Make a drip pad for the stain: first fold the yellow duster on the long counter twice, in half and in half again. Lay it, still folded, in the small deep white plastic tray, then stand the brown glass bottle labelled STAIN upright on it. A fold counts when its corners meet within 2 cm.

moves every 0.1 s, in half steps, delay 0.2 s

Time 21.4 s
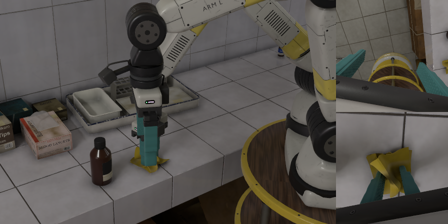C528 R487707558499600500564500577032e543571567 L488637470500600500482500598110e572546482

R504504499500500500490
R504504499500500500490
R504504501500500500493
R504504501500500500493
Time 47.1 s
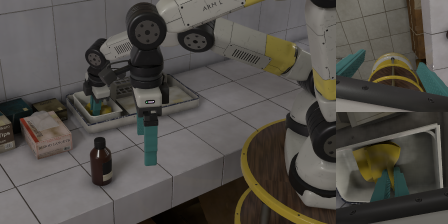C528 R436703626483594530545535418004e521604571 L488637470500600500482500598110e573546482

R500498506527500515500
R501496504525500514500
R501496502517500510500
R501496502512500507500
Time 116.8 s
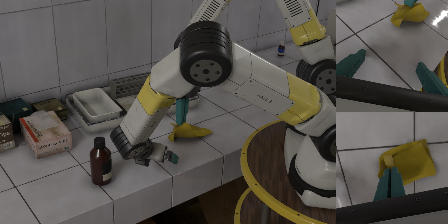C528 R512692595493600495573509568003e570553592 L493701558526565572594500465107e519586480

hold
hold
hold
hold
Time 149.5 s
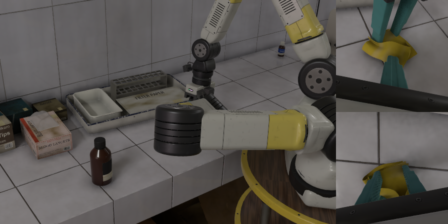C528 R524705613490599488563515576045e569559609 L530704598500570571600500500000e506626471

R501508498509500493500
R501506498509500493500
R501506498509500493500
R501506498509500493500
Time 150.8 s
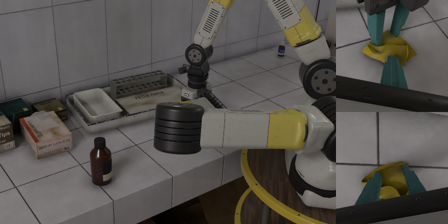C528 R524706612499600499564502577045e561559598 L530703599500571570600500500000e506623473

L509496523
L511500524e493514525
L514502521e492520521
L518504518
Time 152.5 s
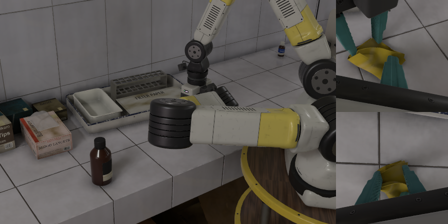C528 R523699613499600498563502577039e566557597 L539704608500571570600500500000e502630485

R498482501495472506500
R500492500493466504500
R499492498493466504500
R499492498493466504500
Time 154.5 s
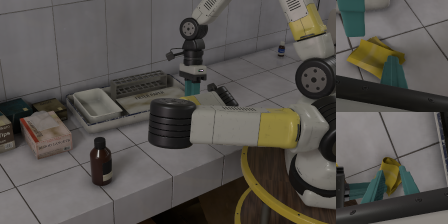C528 R521690613500596472457525587032e577558616 L539704608500571570600500500000e502630485

hold
R502500499499500498497
R503506503489502491500
R501514510480504483500
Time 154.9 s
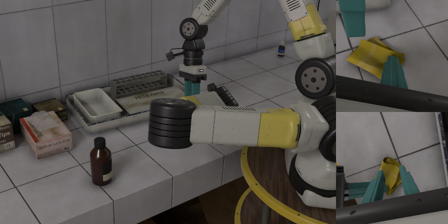C528 R521691613501596472457526587032e577559616 L539704608500571570600500500000e502630485

R502520514476504480500
R502518514475504478500
R503516510475504478495
R504518505473504479493
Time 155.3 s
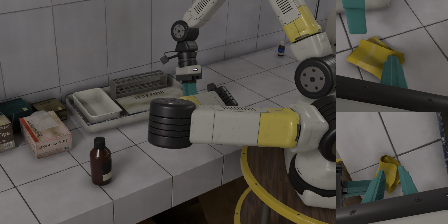C528 R521695616515587453466549581024e568569626 L539704608500571570600500500000e502630485

R507528496474504482500
R508534485476502490500
R510524478486500496500
R510510476496500499490
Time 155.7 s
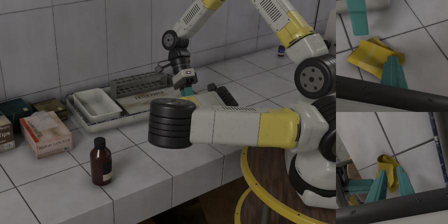C528 R522700615523576439474565571022e561582635 L539704608500571570600500500000e502629485

R507504481
R503502495500500500488
R502500499
R502500499
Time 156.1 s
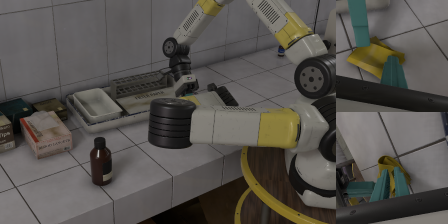C528 R523702613523574437474567570002e560584635 L539704608500571570600500500000e502630485

hold
R501500498
hold
hold
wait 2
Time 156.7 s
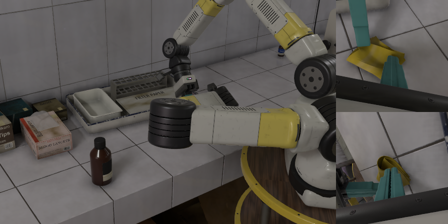C528 R523702612524574437474567570002e560584636 L539704608500571570600500500000e502630485

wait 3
R505496503502510501500
R507494509502520501500
R510496512501522502500
R510496512501524502500
R510498512502524499500
R510498512502524499500
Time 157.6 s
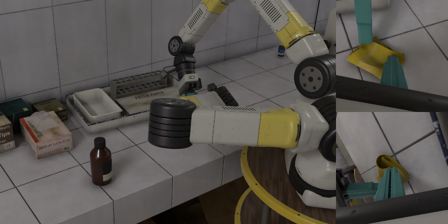C528 R524702615514575435483566573002e566581637 L539704608500571570600500500000e502630485

R510500512502524501500
R511504509504522501500
R508508506502516499500
R505512503500510500500
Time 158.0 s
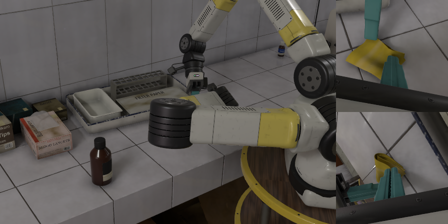C528 R526702618501577436499564576002e571578638 L539704608500571570600500500000e502630485

hold
hold
R502498499
hold
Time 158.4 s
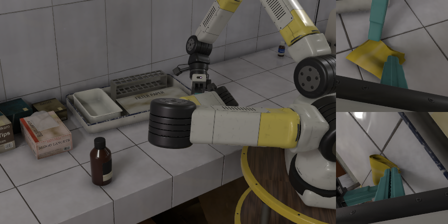C528 R527704618498576435502565576002e572579639 L539704608500571570600500500000e502629485

hold
R501500498
R501502498
R501502498
R501502498
hold
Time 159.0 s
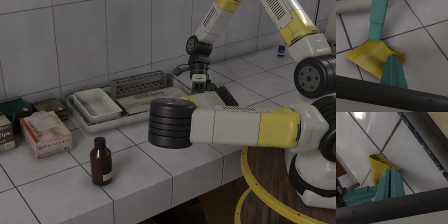C528 R527705618498576435502565576002e572579640 L539704608500571570600500500000e502629485

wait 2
R501502498 L499486498
L493470498502500499500
L475470499e508462485
L454480499e510460483
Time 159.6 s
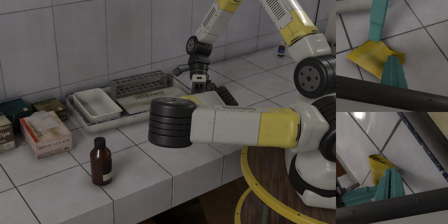C528 R527705618498576435502565576002e572579640 L538702608500571570600500500000e503626484

L443488498e511456487
L441494498e510460491
L446504499e507474496
R501504498 L456516498e502488501
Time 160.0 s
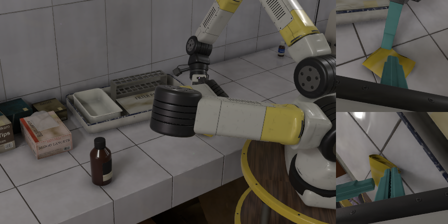C528 R527705618498576435502565576002e572579640 L526698608500571571600500500000e505617481

L474522497e498508501
R502502499 L491526498e494524500
L499518498e496520499
R501502498 L503502497e498506501
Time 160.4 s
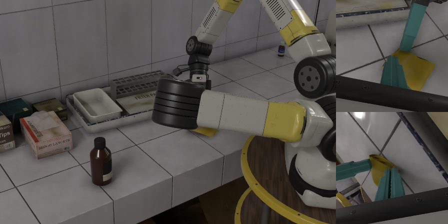C528 R527705618498576435502565576002e572579640 L520703608500571571600500500000e505618481

L507490496e502492499
L515480494e503484497
L532480487e503494489
L541488482e500510485
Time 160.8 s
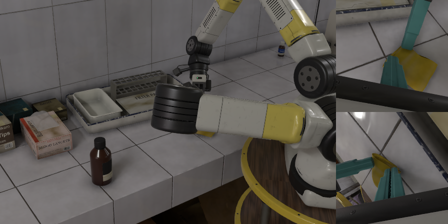C528 R527705618498576435502565576002e572579640 L521702607500571571600500500000e505617481

L530504487e497522490
L513516496e495526497
L506518498e496522501
L504514499e496514501
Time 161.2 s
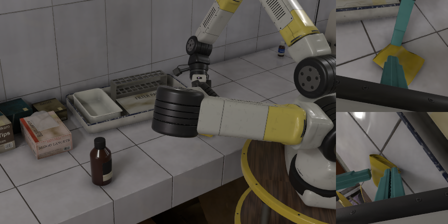C528 R527705618498576435502565576002e572579640 L527701605500571571600500500000e505621478

Le498506501
hold
L507488496
L515476494
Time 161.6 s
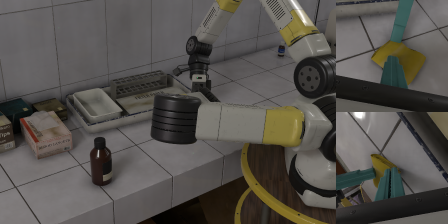C528 R527705618498576435502565576002e572579640 L527704605500571571600500500000e504623478

L530476487e504492493
L539486485e501510489
L532504489e496522495
L515516496e496526499
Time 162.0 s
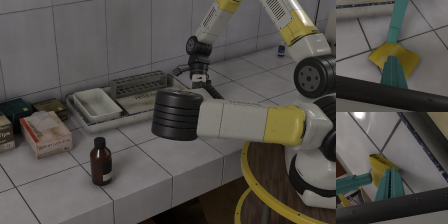C528 R527705618498576435502565576002e572579640 L531700603500571571600500500000e505622477

L505520496
L501516498
hold
L501498498
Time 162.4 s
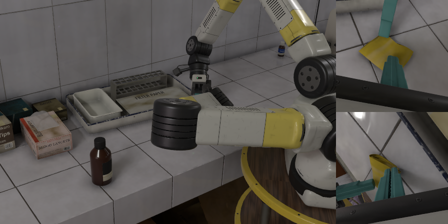C528 R527705618498576435502565576002e572579640 L534703602500571571600500500000e504627477

L501484496
L497470490
L489458484e515442481
L482450482e522432475
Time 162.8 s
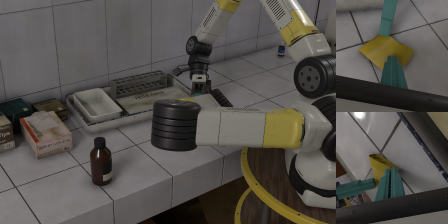C528 R527705618498576435502565576002e572579640 L534702602500571571600500500000e505622476

L480452481e525430478
L483460484e524436483
L491478490e516462491
L497492497e506486498
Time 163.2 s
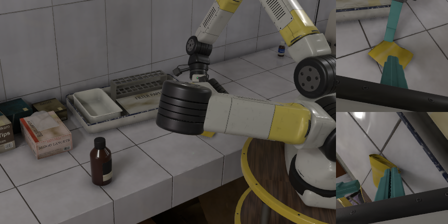C528 R527705618498576435502565576002e572579640 L530692598500571571600500500000e510608471

Le500498500
hold
R502498499
hold
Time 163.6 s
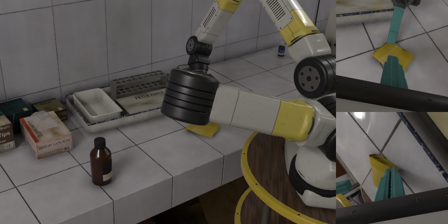C528 R527705618498576435502565576002e572579640 L529690597500571571600500500000e511606471

R504496499502502499512
R504494499
R502492501502500499500
R501492502
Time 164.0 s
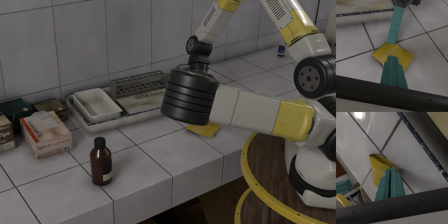C528 R527704619498577436502564577002e572578639 L529690597500571571600500500000e511606471

R501494504500500500513
R502496508
R503496512
R502492514
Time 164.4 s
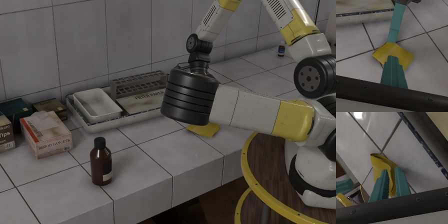C528 R527703620498577436503564577015e573578639 L529690597500571571600500500000e511606471

R502486514502500499506
R501478512510500499500
R502470506519500501507
R501468498525506499500
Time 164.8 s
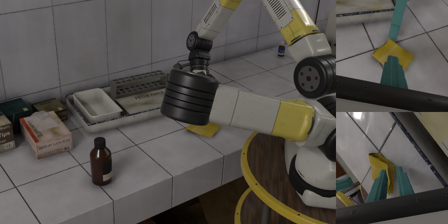C528 R527700623498579439503562579021e574576637 L529690598500571571600500500000e511606471

R501470487530512496507
R498472480532516495500
R499472473532518497507
R500474471532518497500
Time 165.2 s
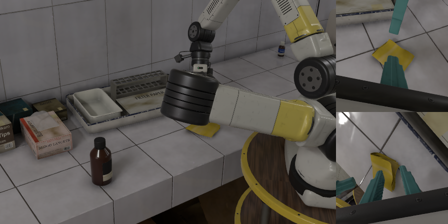C528 R527694621496590457511543589035e577563624 L529690597500571571600500500000e511606471

R500474473530518496504
R500476477526516497500
R501480481522512498500
R501488487512506499500
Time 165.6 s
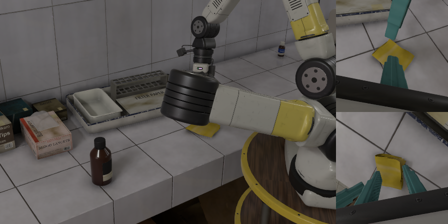C528 R527689616494597476523524594046e582553609 L529690597500571571600500500000e511606471

hold
hold
hold
hold
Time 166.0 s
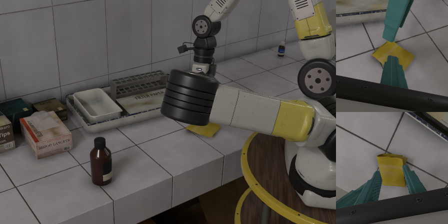C528 R526687614494599484527517595046e583552606 L529690597500571571600500500000e511606471

R504508499504486499496
R506518498510474499492
R505522496512468499500
R505520496512466499488
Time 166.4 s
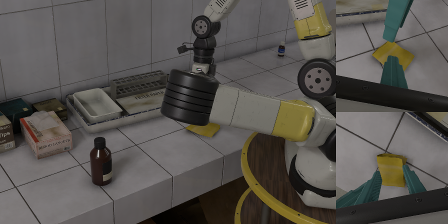C528 R527689614496599486520515597046e581552605 L529690597500571571600500500000e511606471

R503518497512466499500
R504520499512468499496
R504520499510470499500
R504522499510472499500
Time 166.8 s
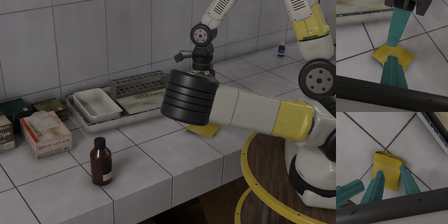C528 R527693614499600494495506600030e576554604 L529690597500571571600500500000e511606471

R502534499506482500500
R501546502
R502542506
R500528508
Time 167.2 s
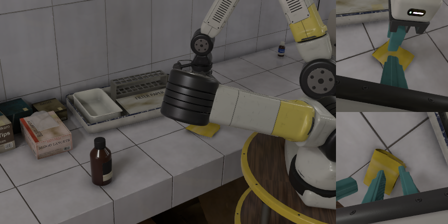C528 R527702614500600500478500598030e570557605 L529690597500571571600500500000e511606471

R500512506
hold
hold
hold
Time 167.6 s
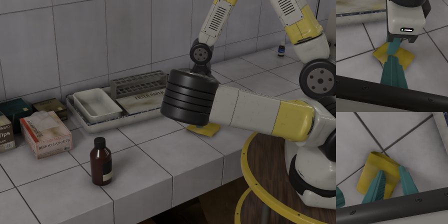C528 R527706615500600500479500598030e566559606 L529690597500571571600500500000e511606471

hold
R502500499
R502502499
R502504499
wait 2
R502504499
